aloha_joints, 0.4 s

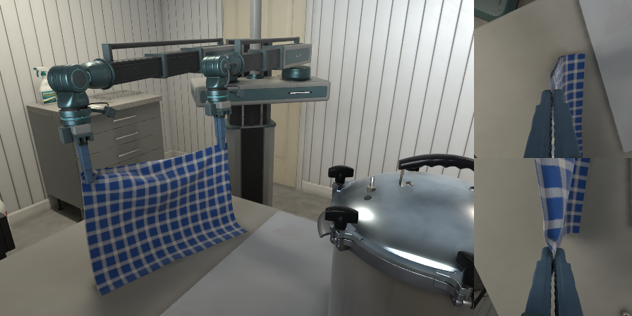R joints 35 198 200 4 -88 28, 724 -615 264, 6 3 -100, 89 46 7, 3. L joints -43 106 133 -4 -88 -20, 538 -257 265, 7 3 -100, 89 46 8, 2. Torso joints 774. Camera 1536 -403 597, -92 18 -35, 20 98 -1
[-0.745, 0.106, 0.133, -0.071, -1.539, -0.349, 0.03, 0.602, 0.198, 0.200, 0.062, -1.537, 0.490, 0.04, 0.774]

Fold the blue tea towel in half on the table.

[-0.726, 0.109, 0.136, -0.001, -1.570, -0.370, 0.02, 0.588, 0.201, 0.203, -0.001, -1.574, 0.508, 0.08, 0.774]
